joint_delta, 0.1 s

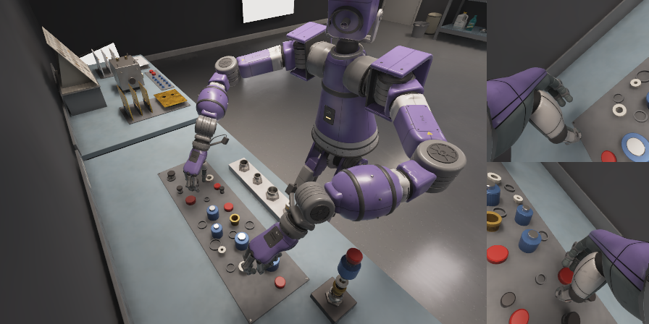R joints 89 37 -99 81 64 -38 29, 571 -119 75, -1 0 -100, 88 47 -1, 38, tips 15 20 125, 24 73 126, 6 73 125, -10 40 66. L joints 88 56 -82 80 71 -49 19, 591 310 162, 0 0 -100, -98 17 0, 50, tips 15 -14 124, 24 -79 126, 6 -79 125, -10 -40 66. Torso joints 518. Base. Camera 814 573 789, -41 -64 -65, -83 55 -2

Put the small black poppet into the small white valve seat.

R488486514371622531347500t500500500i500500500m500500500r500500500 L500500500499501500499501t500500500i500500500m500500500r500499500 B500500500
